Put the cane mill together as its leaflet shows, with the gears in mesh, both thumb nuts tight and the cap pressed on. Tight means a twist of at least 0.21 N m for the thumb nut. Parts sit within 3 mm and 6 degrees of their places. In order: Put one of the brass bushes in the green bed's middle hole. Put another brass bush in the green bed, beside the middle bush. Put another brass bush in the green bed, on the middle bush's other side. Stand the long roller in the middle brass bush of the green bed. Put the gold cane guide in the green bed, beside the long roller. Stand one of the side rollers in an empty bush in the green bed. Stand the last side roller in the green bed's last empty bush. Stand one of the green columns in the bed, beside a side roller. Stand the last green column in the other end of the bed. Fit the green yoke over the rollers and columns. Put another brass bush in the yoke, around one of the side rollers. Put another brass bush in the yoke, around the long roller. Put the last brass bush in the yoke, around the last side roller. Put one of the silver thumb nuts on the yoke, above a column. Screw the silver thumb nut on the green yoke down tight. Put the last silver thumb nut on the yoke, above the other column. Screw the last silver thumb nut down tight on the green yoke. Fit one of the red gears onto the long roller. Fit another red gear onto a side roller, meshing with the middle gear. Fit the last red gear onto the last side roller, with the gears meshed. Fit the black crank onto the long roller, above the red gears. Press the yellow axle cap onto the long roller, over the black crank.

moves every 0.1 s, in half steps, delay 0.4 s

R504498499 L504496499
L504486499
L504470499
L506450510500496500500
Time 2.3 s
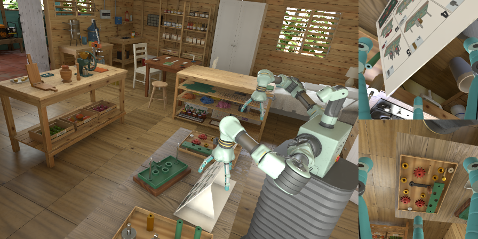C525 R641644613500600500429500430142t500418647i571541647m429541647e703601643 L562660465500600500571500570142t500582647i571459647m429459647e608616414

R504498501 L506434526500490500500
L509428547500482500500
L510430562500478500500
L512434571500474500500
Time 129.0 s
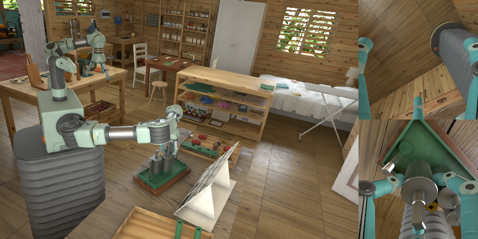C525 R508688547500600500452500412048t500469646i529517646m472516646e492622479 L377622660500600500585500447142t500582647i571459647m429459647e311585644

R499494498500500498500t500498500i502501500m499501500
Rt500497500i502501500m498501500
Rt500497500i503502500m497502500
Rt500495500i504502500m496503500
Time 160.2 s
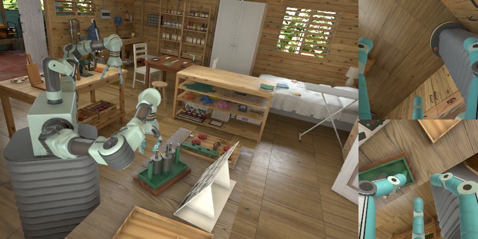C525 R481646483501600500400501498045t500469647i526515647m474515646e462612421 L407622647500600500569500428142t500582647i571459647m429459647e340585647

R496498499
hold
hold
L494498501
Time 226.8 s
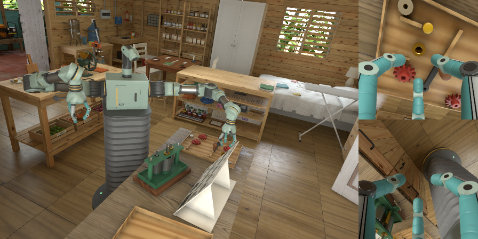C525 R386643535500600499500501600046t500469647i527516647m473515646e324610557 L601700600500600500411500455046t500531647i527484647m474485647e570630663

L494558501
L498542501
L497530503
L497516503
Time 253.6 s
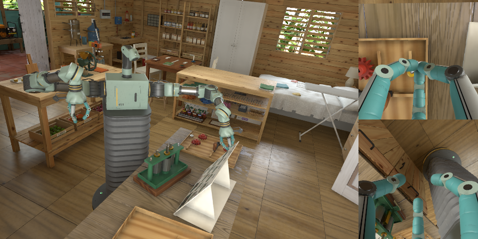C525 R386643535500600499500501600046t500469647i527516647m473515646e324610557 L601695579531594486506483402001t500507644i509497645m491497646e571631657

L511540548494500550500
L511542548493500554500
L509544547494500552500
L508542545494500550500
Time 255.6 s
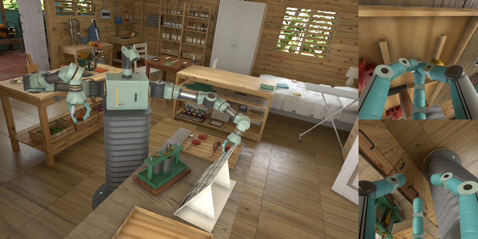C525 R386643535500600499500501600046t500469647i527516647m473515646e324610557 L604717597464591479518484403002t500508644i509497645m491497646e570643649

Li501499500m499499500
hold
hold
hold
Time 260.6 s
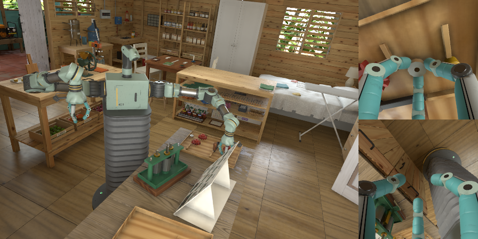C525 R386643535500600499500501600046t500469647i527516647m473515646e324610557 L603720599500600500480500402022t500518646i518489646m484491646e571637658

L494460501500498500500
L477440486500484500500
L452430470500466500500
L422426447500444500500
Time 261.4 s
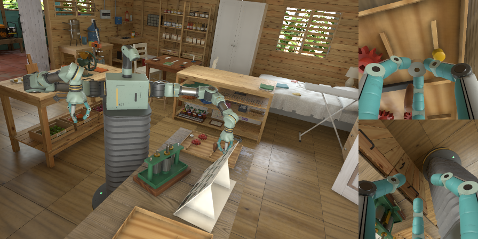C525 R386643535500600499500501600046t500469647i527516647m473515646e324610557 L598710596500600500493500400022t500518646i518489646m484491646e571635659

L384428417500414500500
L382430419500412500500m521509488
L382432419500412502500
L379434420500412502500
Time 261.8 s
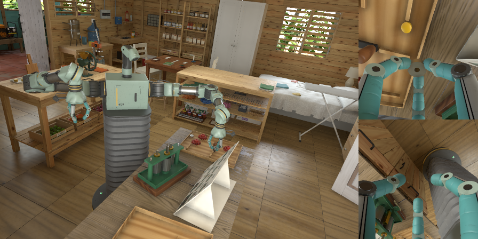C525 R386643535500600500500500600046t500469647i527516647m473515646e324610557 L579697581500600500542500409022t500518646i518489646m484491646e570630653

L382434419500414502500
L383432419500414500500e453462392
L385430420500414500500
L383426421500412500500
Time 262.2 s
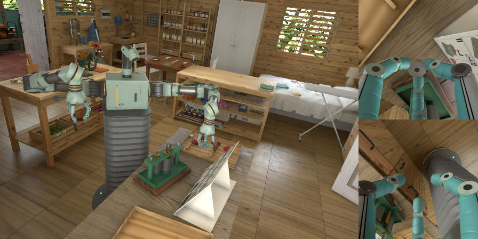C525 R386643535500600499500501600046t500469647i527516647m473515646e324610557 L555684565500600500586500449022t500518646i518489646m484491646e566623635

L381424421500412502500
L381424421500414502500
L383426421500414500500
L381440421500412500500
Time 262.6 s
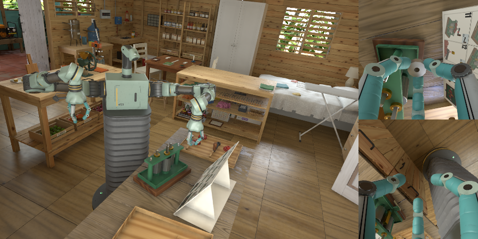C525 R386643535500600499500501600046t500469647i527516647m473515646e324610557 L537674551500600500600500494022t500518646i518489646m484491646e560618621

L382458419498410500500
L382496419498410500500
L386528418498412500500
L395554422500420500500
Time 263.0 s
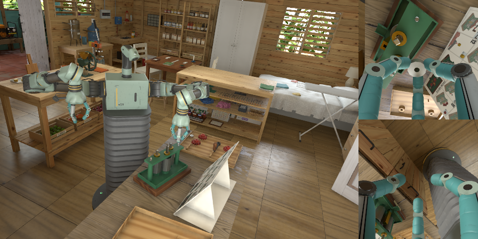C525 R386643535500600500500500600046t500469647i527516647m473515646e324610557 L516660537500600501589500546022t500518646i518489646m484491646e547611603

L410560429498430500500
L439558455498452500500
L470550479498472501500i478513487m520510489
L494530499498490501500
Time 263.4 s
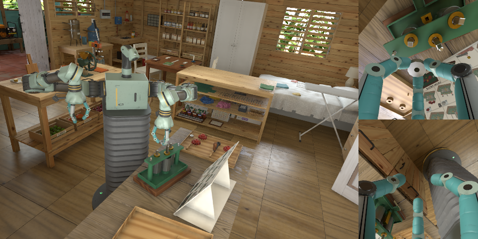C525 R385643535500600499500501600046t500469647i527516647m473515646e324610557 L494661521500600501551499586022t500518646i518489646m484491646e528611586

L501512504
hold
hold
hold
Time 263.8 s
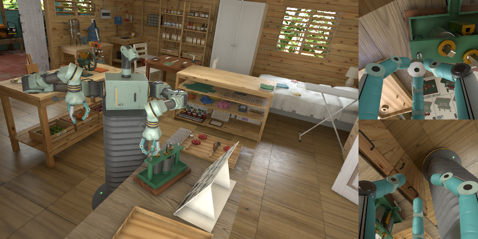C525 R385643535500600500500500600046t500469647i527516647m473515646e324610557 L484671513500600501525499597022t500518646i518489646m484491646e514619576

hold
hold
L505498505
L507498506
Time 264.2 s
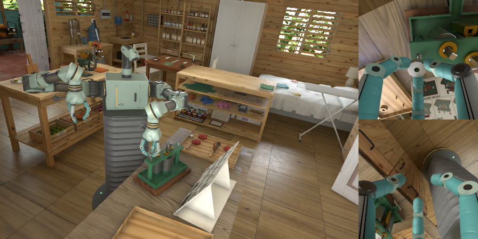C525 R385643535500600499500501600046t500469647i527516647m473515646e324610557 L484672513500600500525500597022t500518646i518489646m484491646e515620576

hold
hold
hold
L504508509
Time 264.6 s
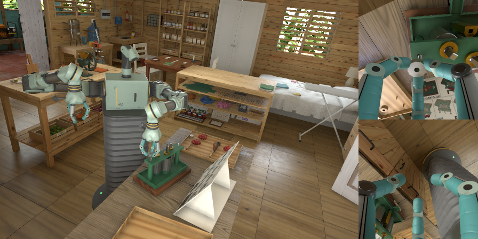C525 R385643535500600500500500600046t500469647i527516647m473515646e324610557 L484672513500600500525500597022t500518646i518489646m484491646e515620576

L505516514
L507522514
L504518509
L503516507
L501512504
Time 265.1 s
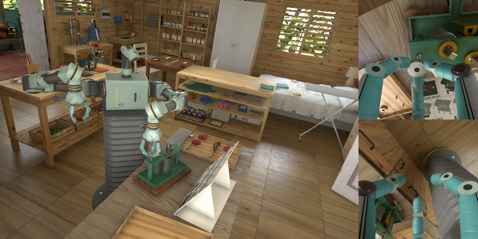C525 R385643535500600500500500600046t500469647i527516647m473515646e324610557 L484672513500600500525500597022t500518646i518489646m484491646e515621576

hold
L503508507t501485493m520509489
hold
Lt501487494i480512488m518508490
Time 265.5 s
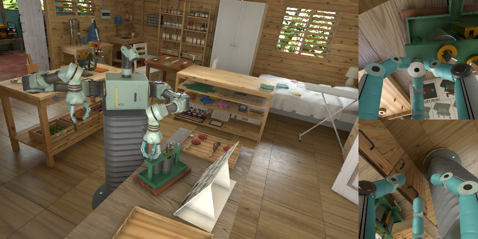C525 R385643535500600500500500600046t500469647i527516647m473515646e324610557 L485676514500600500525500597022t500518646i518489646m484491646e518623577

Lt501486493i478513486m520510489
Lt501486493
L503502505t501486493
L503504505t501486493
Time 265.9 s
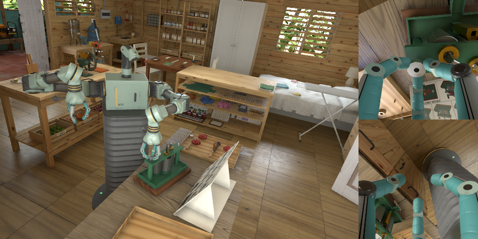C525 R385643535500600500500500600046t500469647i527516647m473515646e324610557 L485678514500600500525500597022t500517646i518489646m484490646e518624577

L503508507
L503508507
L503508505
L503508505500508500500
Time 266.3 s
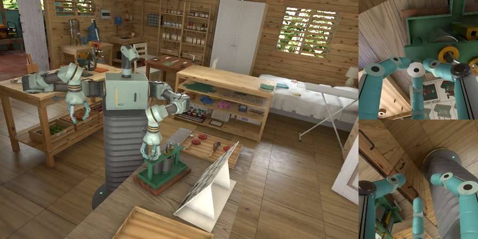C525 R385643535500600500500500600046t500469647i527516647m473515646e324610557 L485678514500600500525500597022t500517646i518489646m484490646e518624577

L503504505500548500500
L503504505500596500500
L503504505500630498500
L501504504500642498500
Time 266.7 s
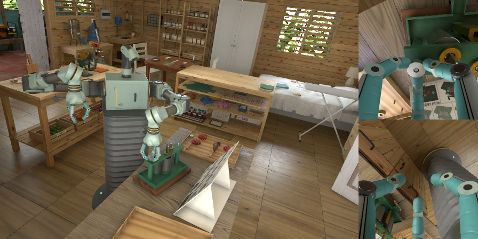C525 R385643535500600500500500600046t500469647i527516647m473515646e324610557 L485679514500600500525500597022t500517646i518488646m484490646e518625577

L501504504502644500500t501487494i479515487m522509489
L501504504502644500500
L501502504502644500500
L501502504500646500500t501487494m523508488
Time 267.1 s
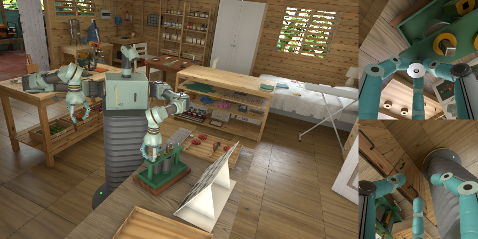C525 R385643535500600500500500600046t500469647i527516647m473515646e324610557 L485680514500600499581500559022t500517645i517488645m483491646e518623577

L501502506500646500500
L501502506500644500500
L500502508500644498500
L500502508500644498500
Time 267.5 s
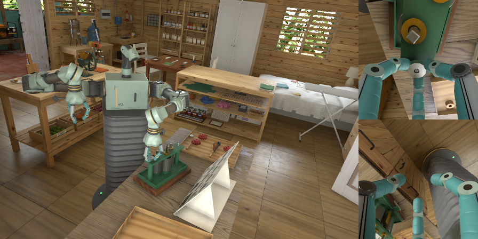C525 R385643535500600500500500600046t500469647i527516647m473515646e324610557 L485679513500600500599500486022t500517646i517488645m483491646e517621577

L500504508500646500500
L502504509500644500500t501486493i479515487m523506488
L502502509500644500500
L502502509500644500500t501485493i480514488
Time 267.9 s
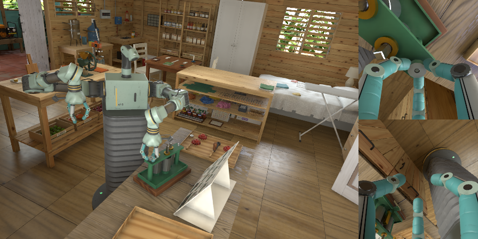C525 R385643535500600500500500600046t500469647i527516647m473515646e324610557 L484680513500600500542500409022t500518646i517489645m483491646e516617577

L502502509500644500500
L502502509500644498500
L504502509500644498500
L504502507500646498500t501484493i478512487m520507490
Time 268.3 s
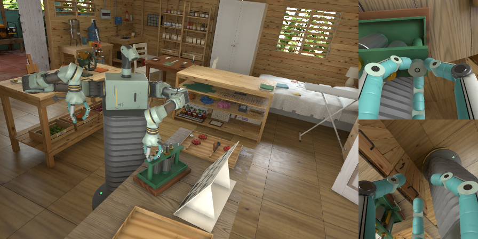C525 R385643535500600499500501600046t500469647i527516647m473515646e324610557 L484680513500600499466499406022t500518646i518490645m484491646e516616578

L504502507502646500500
L506502508502644500500
L507502506500644500500
L507502506500644500500t501486493i476512487
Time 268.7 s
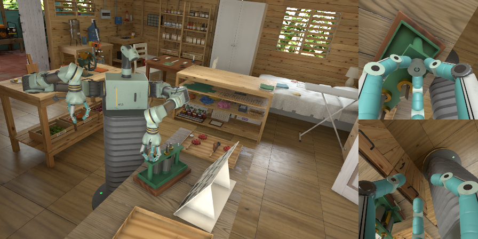C525 R385643535500600500500500600046t500469647i527516647m473515646e324610557 L484680514500600500402500478022t500518646i520491646m486490645e515614578

L505502505500644500500
L505502505500636500500
L503502505500596500500t501486493m519509489
hold
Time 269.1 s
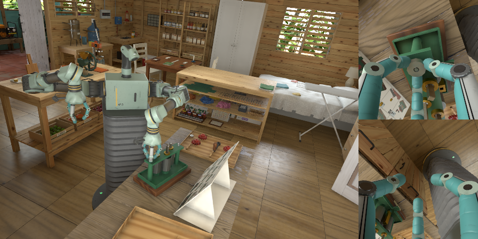C525 R385643535500600500500500600046t500469647i527516647m473515646e324610557 L484680514500600500415500553022t500517646i520490646m486490646e515613578

hold
Lt501487493i477512486
Lt501487493
Lt501490496i482510491m515507493
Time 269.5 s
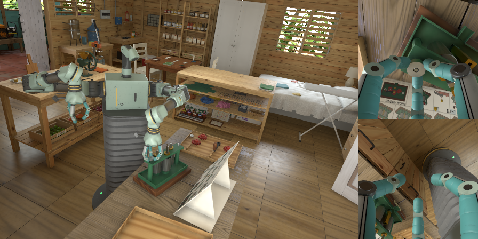C525 R385643535500600500500500600046t500469647i527516647m473515646e324610557 L485680514500600500472500596022t500517646i519489646m485490646e515612579

Lt500497499i494504498m505503498
Lt500501500i501500500m499500500
Lt500502500i502499500m498499500
Lt500503500i502499500m498499500
Lt500504500i503498500m497498500
L501498504500502500500
Lt500503500m497498500
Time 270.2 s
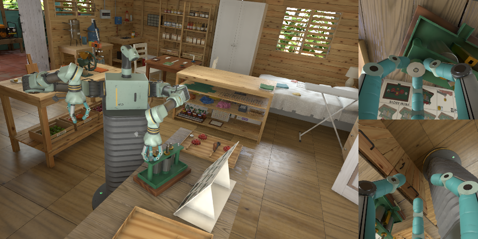C525 R385643535500600500500500600046t500469647i527516647m473515646e324610557 L485680514500600500474500597025t500518646i521488646m484489646e515612578

L501496504500492500500t500503500i499501500m497499500
L500490500500452500500
L497486497500404500500t500502500
L497486497500372500500
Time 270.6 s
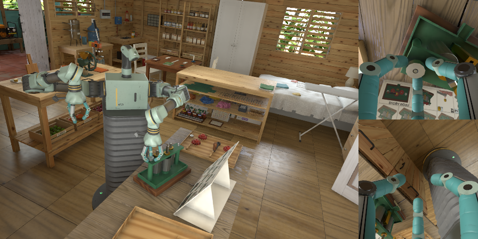C525 R385643535500600500500500600046t500469647i527516647m473515646e324610557 L485680514500600500474500597032t500522646i524486646m481487646e515612578

L498492501500360500500e493512494
L501496504500358500500e499516496
L503498505500358500500
L503498505500360500500
